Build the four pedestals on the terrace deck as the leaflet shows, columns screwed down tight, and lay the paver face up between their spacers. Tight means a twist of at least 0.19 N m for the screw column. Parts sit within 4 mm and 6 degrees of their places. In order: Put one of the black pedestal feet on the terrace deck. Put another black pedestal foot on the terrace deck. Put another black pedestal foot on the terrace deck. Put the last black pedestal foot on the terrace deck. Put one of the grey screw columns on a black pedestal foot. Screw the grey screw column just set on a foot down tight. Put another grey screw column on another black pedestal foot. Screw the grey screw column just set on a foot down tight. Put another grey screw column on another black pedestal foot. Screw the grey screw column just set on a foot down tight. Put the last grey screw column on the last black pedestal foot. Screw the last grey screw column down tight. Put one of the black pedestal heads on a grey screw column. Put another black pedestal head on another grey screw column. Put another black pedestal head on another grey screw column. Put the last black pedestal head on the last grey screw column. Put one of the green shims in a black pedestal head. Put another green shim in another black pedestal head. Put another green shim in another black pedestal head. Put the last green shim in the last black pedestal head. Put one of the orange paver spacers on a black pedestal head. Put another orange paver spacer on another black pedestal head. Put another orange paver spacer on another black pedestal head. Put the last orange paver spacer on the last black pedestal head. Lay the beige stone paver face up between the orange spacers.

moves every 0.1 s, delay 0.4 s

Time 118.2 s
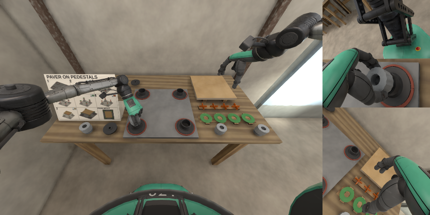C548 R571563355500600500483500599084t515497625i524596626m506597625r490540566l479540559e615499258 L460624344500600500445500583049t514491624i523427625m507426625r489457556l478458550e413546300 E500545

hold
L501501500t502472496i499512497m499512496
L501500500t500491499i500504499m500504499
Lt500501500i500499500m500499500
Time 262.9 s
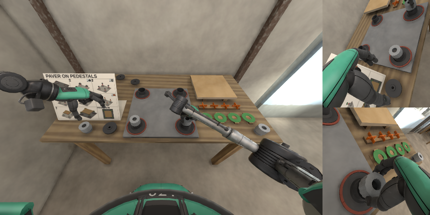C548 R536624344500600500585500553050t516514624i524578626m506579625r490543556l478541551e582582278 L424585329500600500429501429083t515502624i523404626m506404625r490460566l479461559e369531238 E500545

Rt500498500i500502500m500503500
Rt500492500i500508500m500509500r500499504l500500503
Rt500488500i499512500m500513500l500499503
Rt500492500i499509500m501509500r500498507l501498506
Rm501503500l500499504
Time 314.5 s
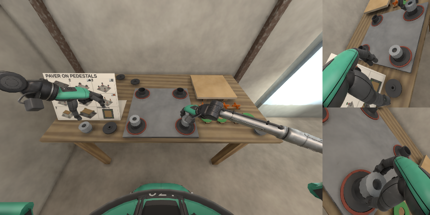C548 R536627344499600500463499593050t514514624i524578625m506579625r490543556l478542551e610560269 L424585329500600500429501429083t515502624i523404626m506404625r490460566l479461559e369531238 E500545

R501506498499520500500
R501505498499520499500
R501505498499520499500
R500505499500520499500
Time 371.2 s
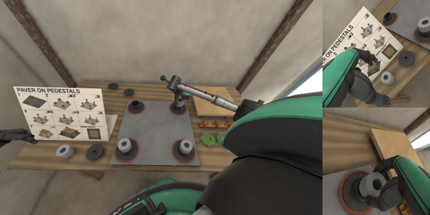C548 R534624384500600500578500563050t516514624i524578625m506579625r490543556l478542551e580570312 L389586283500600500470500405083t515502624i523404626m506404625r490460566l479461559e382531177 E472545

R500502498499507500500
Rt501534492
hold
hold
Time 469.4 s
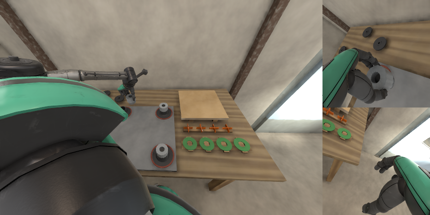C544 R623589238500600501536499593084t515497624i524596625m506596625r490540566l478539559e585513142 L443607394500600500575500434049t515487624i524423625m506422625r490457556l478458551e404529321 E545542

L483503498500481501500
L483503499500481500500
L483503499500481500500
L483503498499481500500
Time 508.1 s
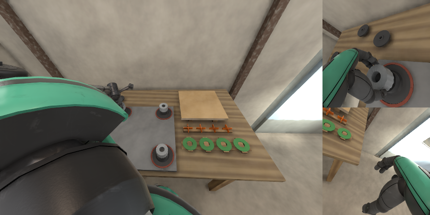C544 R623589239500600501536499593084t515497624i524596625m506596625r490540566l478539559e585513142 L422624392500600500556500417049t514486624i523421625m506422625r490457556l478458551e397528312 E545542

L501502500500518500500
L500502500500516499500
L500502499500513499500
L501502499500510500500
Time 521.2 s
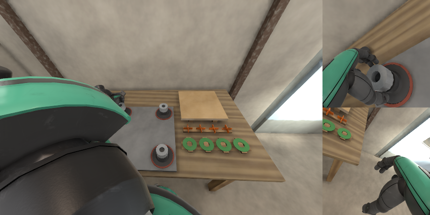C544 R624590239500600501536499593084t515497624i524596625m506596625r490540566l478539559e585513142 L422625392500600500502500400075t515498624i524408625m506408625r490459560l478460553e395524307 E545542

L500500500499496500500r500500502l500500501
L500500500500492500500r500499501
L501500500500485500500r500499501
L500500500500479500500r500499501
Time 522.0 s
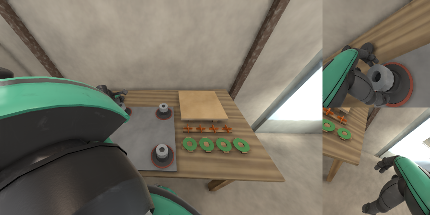C544 R624590239500600501536499593084t515497624i524596625m506596625r490540566l478539559e585513142 L422625392500600500519500402076t515499624i524407625m506408625r490460565l479461559e395525307 E545542

L500500500499469501500
L500500500499469500500
L500500500500469500500
L500500500500469500500
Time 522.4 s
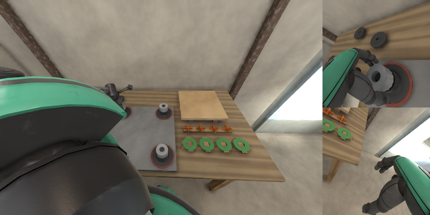C544 R624589239500600501536499593084t515497624i524596625m506596625r490540566l478539559e585513142 L422624392501600501558500418076t515499624i524407625m506408625r490460566l479461559e396528310 E545542

L500500500499470500500
L500500501499470500500
L501500501499470500500
L501500500499469501500e521502519
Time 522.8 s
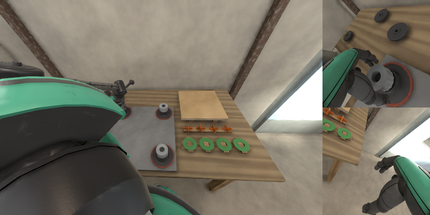C544 R624589239500600501536499593084t515497624i524596625m506596625r490540566l478539559e585513142 L422624392500600501588500452076t515499624i524407625m506408625r490460566l479461559e402531318 E545542

L500500500500469501500
L500500500500470500500
L500501500500470500500
L500499500500470500500e520503514
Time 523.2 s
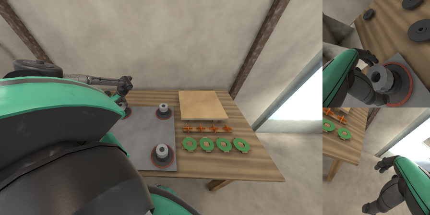C544 R624589239500600501536499593084t515497624i524596625m506596625r490540566l478539559e585513142 L422624392501600500600499496076t515499624i524407625m506408625r490460566l479461559e409534326 E545542

L501499500499470500500
L500499500500470500500
L500501500500473500500
L500500500500477500500
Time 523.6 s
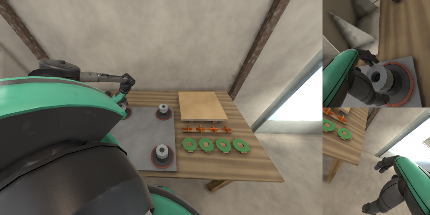C544 R624591239500600501536499593084t515497624i524596625m506596625r490540566l478539559e586514142 L422626392500600500591500540076t515499624i524407625m506408625r490460566l479461559e417536333 E545542

L500500500500483500500
L500499500500489500500
L500499500500494500500
hold
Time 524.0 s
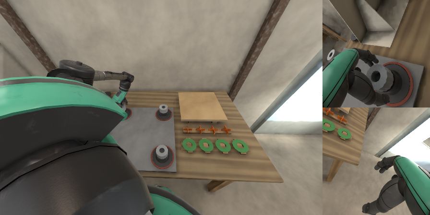C544 R624592239500600501536499593084t515497624i524596625m506596625r490540566l478539559e586515143 L423627393500600500567500574076t515499624i524407625m506408625r490460566l479461559e426539338 E545542

hold
hold
Lt500495500i500505500m500505500
hold
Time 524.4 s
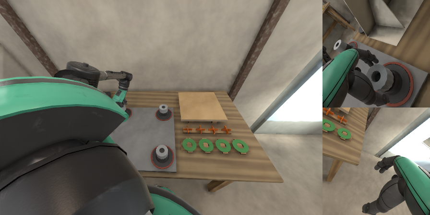C544 R624591239500600501536499593084t515497624i524596625m506596625r490540566l478539559e586515143 L422627393500600500555500584076t515499624i524407625m506408625r490460566l479461559e429541339 E545542

Lt500495500i500505500m500505500
Lt500495500i500505500m500505500
Lt500495500i500505500m500505500
Lt500495500i500505500m500505500
Lt500496500i500505500m500505500
Lt500496500i500505500m500505500
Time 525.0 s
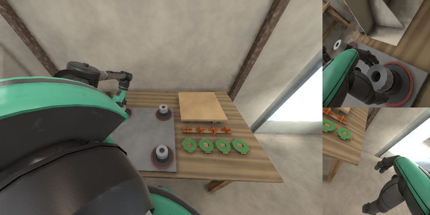C544 R624591239500600501536499593084t515497624i524596625m506596625r490540566l478539559e586515143 L423627393500600500555500583067t515494624i524412625m506412625r490460566l479461559e429541339 E545542

Lt500496500i500501500m500505500
Lt500495500i499503500m500503500
Lt501482498i499509499m500508498r500500498l500500498
Lt502470494i498515498m500514496r500500497
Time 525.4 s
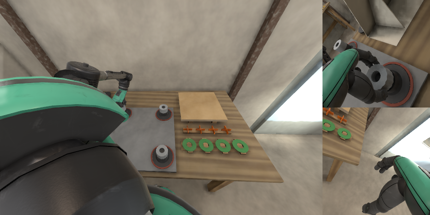C544 R624591239500600501536499593084t515497624i524596625m506596625r490540566l478539559e586515143 L422627393500600500555500583054t515488624i524419625m506419625r490460566l479461559e429541339 E545542

Lt503467492i499516497m500515495l501500497
Lt503466491i498518497m499517495r500500497
Li498519497r500500497l501499498
Ll500500498
Lr500500497l500500498
L500500500500502500500
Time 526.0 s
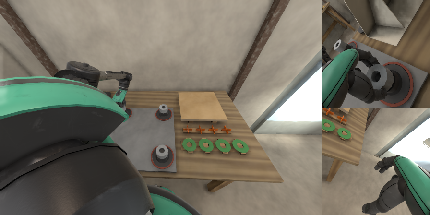C544 R624591239500600501536499593084t515497624i524596625m506596625r490540566l478539559e586515142 L423627393500600500555500583050t515486624i524420625m506421625r490460563l479461557e429541339 E545542

L500501500500504500500r500499497l500499498
L500501500500507500500
L500502500500511500500
L500503500500515500500t502467492r499499499l500499498
L500503500500518499500
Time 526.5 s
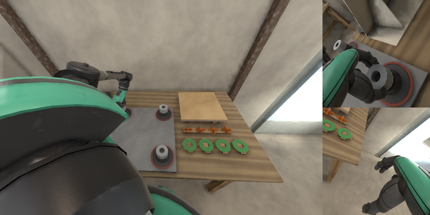C544 R624591239500600501536499593084t515497624i524596625m506596625r490540566l478539559e586515143 L423627393500600500556500583050t515485624i524420625m505421625r490460559l479460554e429541339 E545542

L500503500499519499500
L500503500499519500500t501467492r500499499
L500503500500519500500
L500502500500519500500
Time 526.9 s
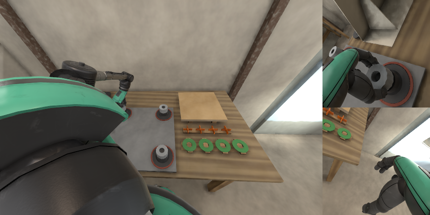C544 R624592239500600501536499593084t515497624i524596625m506596625r490540566l478539559e586515143 L422627393499600500568500573050t516485624i523420625m505421625r490459557l479459552e426540338 E545542

L500502500500519500500
L500502500500519500500
L500502500500519500500
L500503500500519500500
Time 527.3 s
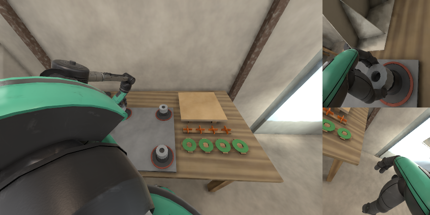C544 R624592239500600501536499593084t515497624i524596625m506596625r490540566l478539559e586515143 L422627393500600500585500552050t516485624i523420625m505421625r490458556l478459551e422538336 E545542

L500503500500519500500
L500503500500519500500
L500503500500519500500e488500490
L500502501500519500500
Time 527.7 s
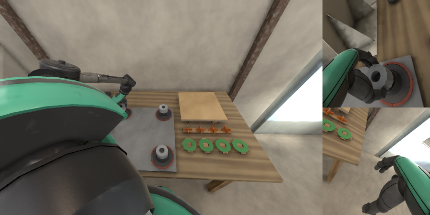C544 R624592239500600501536499593084t515497624i524596625m506596625r490540566l478539559e586515143 L422627393500600500596500527050t515485624i523420625m505421625r490458556l478459551e417536333 E545542

L500502501499519500500
L500502500499519500500
L500503500500520500500e489499488
L500503500500520500500
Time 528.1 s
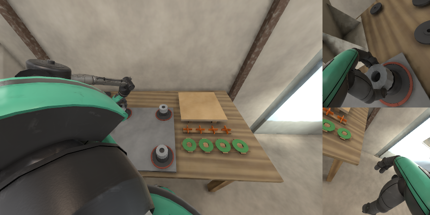C544 R624591239500600501536499593084t515497624i524596625m506596625r490540566l478539559e586514143 L422626393500600501600500500049t515485624i523420625m505421625r490458556l478459551e412535329 E545542

L500502500500519500500
L500503500500519500500
L500503500500519500500t501467492m501517496r500499500e490499487
Re502499500 L500502500500519500500
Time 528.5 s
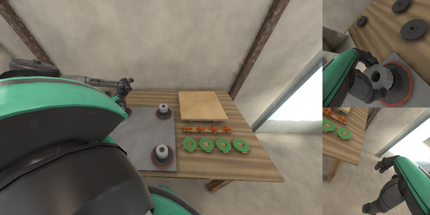C544 R624590239500600501536499593084t515497624i524596625m506596625r490540566l478539559e585513142 L422625392500600500596500472049t514486624i523420625m505421625r490458556l478459551e407532324 E545542

L500502500500519500500e490499487
L500503500500519500500
L499503500500519500500
L499502499499519500500t504467492
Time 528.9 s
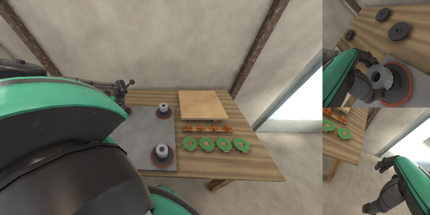C544 R623588238500600501536499593084t515497624i524596625m506596625r490540566l478539559e585512142 L422624392500600500585500447049t514485624i523420625m505421625r490458556l478459551e402530319 E545542

L500503499500519500500
L500503500500519500500e493498489
L500502500500519499500
L500502500500519499500t505466492i498518497
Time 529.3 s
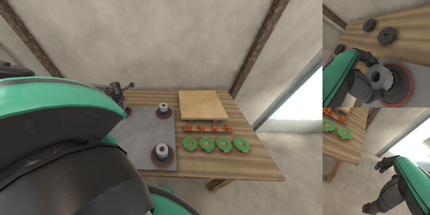C544 R623589239500600501536499593084t515497624i524596625m506596625r490540566l478539559e585512142 L422624392500600500567501426049t512486624i524421625m506421625r490457556l478459551e398529314 E545542

L500502499500519500500
L500502499500519500500
L500502500500518500500
L500502500500516500500
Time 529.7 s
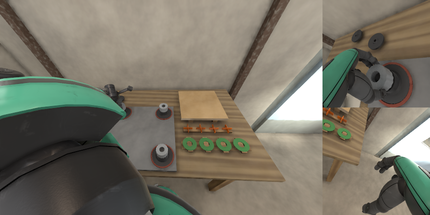C544 R624589239500600501536499593084t515497624i524596625m506596625r490540566l478539559e585513142 L422625393500600500544500410050t513486624i524421625m506421625r490457556l478459551e396529310 E545542

L501503500500514500500
L501503500500510500500
L501502500499506500500
hold
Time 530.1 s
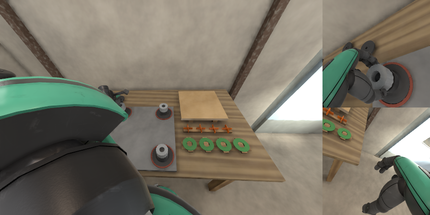C544 R624590239500600501536499593084t515497624i524596625m506596625r490540566l478539559e585513142 L422625392500600500518500402050t514486624i524421626m506421625r490457556l478459551e395526307 E545542

hold
hold
Lt502482497i499509499m500509498
Lt500501500i500501500m500501500
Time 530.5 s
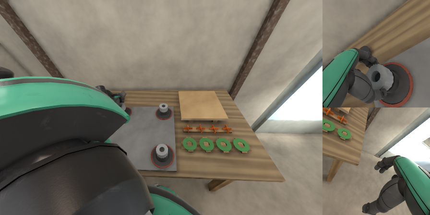C544 R624590239500600501536499593084t515497624i524596625m506596625r490540566l478539559e585513142 L422625393500600500503500400050t514486624i524421626m506421625r490457556l478459551e395524308 E545542

Li500499500m500499500
Lt500501500i500498500m500498500
Lt500501500i500498500m500498500
L500500500t500502500i500498500m500498500
Lt501509500i500493500m500492500r500502503l500500502
Lt501511500i500488500m500488500r500503504l500501503
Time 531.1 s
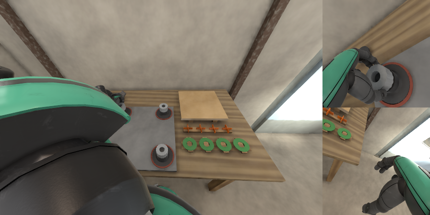C544 R624590239500600501536499593084t515497624i524596625m506596625r490540566l478539559e585513142 L422625393500600500502500400053t514488624i524420626m506420625r490457556l478459551e395524308 E545542

Li500492500m500491500r500503504l501502506
Lt501504500m500497500r500501505l500501504
Lt500501500r500500504l500500503
Lr500499503l500500502
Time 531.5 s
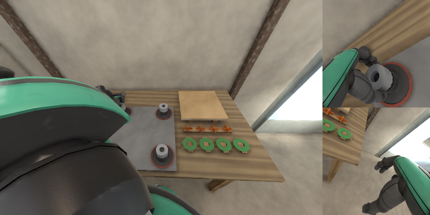C544 R624589239500600501536499593084t515497624i524596625m506596625r490540566l478539559e585513142 L422626392500600500502500400060t514491624i524416626m506416625r490457557l478459551e395524308 E545542

Lt500499500r500500502
Lr500500502l500500502
hold
L500499500l501501501
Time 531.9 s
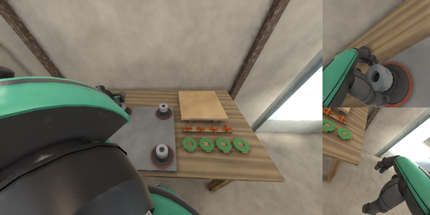C544 R624589239500600501536499593084t515497624i524596625m506596625r490540566l478539559e585513142 L422626392500600500502500400077t515500624i524408626m506408625r490460563l478460557e395524308 E545542

L500498499
L500498499
hold
L499499500
hold
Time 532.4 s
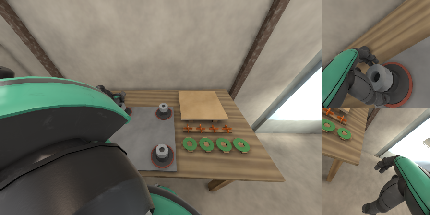C544 R624589239500600501536499593084t515497624i524596625m506596625r490540566l478539559e585513142 L422625392500600500502500400076t515499624i524408626m506408625r490460566l479461559e395524308 E545542

hold
hold
L500500500500496500500
L500500501500492500500
L501500501500486500500
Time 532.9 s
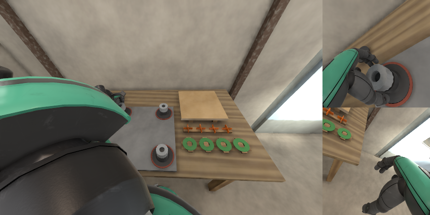C544 R624589239500600501536499593084t515497624i524596625m506596625r490540566l478539559e585513142 L422625392500600500502500400076t515499624i524408626m506408625r490460566l479461559e395524307 E545542

L501500500500480500500
L501500500500474500500
L500500500500471500500
L500500500500469500500
